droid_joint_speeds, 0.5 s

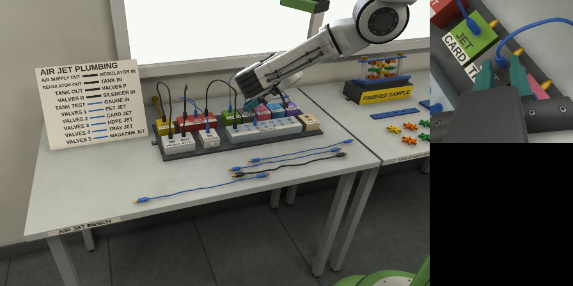R joints -36 53 103 100 -10 -99 -106, 801 -75 63, 54 42 -73, 61 -79 0, 25. Torso joints 546. Base. Camera -57 862 755, 62 -54 -57, -65 -76 2

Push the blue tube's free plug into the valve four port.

[0.07, -0.05, -0.08, 0.16, -0.04, -0.25, -0.05, 0.78, 0.000, 0.000, 0.000, 0.000]
